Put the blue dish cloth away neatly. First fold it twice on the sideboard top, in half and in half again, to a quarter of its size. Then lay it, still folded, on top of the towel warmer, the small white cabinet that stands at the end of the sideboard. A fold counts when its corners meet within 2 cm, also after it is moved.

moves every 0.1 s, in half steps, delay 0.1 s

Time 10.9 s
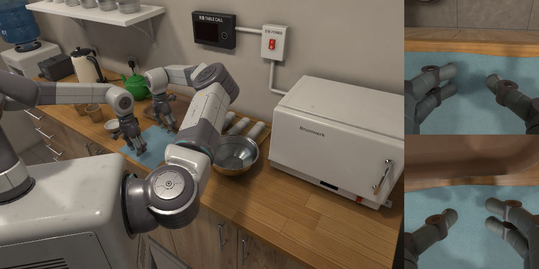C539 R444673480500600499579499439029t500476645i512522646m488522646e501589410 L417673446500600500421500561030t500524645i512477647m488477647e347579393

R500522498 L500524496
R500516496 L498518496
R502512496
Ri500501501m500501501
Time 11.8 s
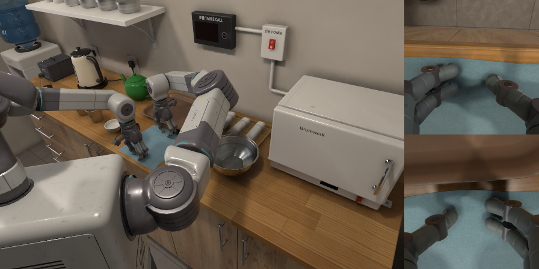C539 R444676480500600500579500439028t500476645i512522646m488522646e501591410 L418676446500600500421500561029t500524646i512478646m488478646e348581394

R500506496t500505500i500496500m500496500 Lt500494500i500504500m500505500
Rt500505500i500495500m500495500 Lt500494500i500505500m500506500
Rt500505500m500495500 Lt500495500i500505500
Rt500505500i500496500 Lt500495500i500504500m500505500
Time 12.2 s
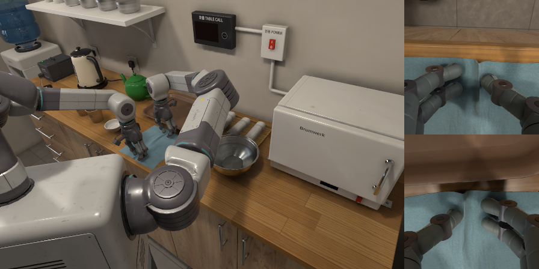C539 R444676480500600500579500439017t500483645i512516646m488516646e501591410 L418676446500600500421500561016t500517646i512483646m488484647e348581394

Rt500505500i500496500m500496500 Lt500495500i500504500m500505500
Rt500505500i500496500m500496500 Lt500495500i500504500m500505500
Rt500504500 Lt500495500i500504500m500505500
Rt500504501i500497501m500496501 Lt500495500i500504500m500505500
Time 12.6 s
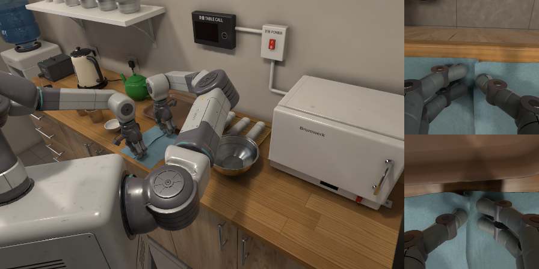C539 R444676480499600500579501439008t500488645i512512646m488512646e501591410 L418676446500600501421500561007t500512645i512487646m488489646e348581394

Rt500504501i500497501m500496501 Lt500496500i500504500m500505500
Rt500504500i500496500 Lt500496500m500504500
Rt500505500i500495500m500495500 L498504496t500496500i500503500m500504500
Rt500505500i500495500m500495500 Lt500496500i500503500m500504500
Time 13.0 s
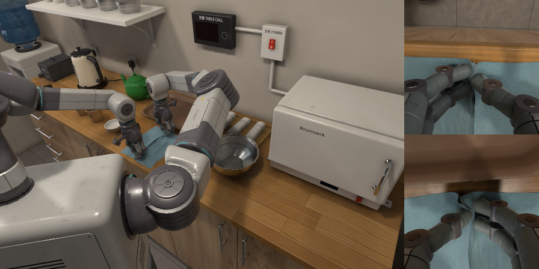C539 R444676480499600500579501439000t500492645i512509646m488508647e501591410 L418676446500600501421499561000t500508645i512491646m488494646e348581394

Rt500505500m500495500 Lt500501500i500504501m500505500
R502508498t500500499i500495500m500495500 Lt500501500m500503500
Rt500500499i500494499m500494499 Li500505500m500501499
Ri500496499m500498499 Li500506500
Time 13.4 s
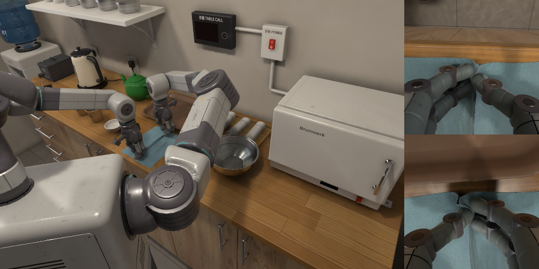C539 R444676480499600500579501439000t500492646i512506647m488505647e502591410 L418676446500600501421500561000t500509646i512494647m488495647e348581394

Rt500507498i500497498m500497498 Lt500497499i500501499m500503499
Rt500510497i500496498m500496498 Lt500494497i500503498m500506498
Rt500509497m500495498 Lt500493497i500503498
hold
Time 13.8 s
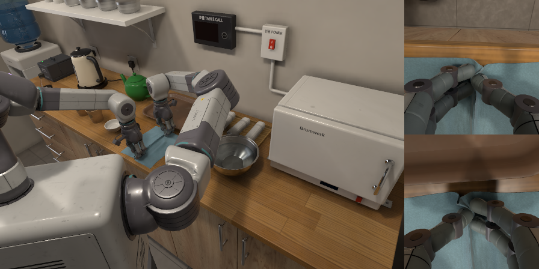C539 R444676480499600500579501439000t500493646i512507647m488505647e501591410 L418676446500600500421500561000t500508645i512495646m488495647e348581394

hold
R502484496 L496480497
R500460498 L494456499
R490436503502500502500 L488436501502500502500
R480428504505500505500 L480430502505500505500
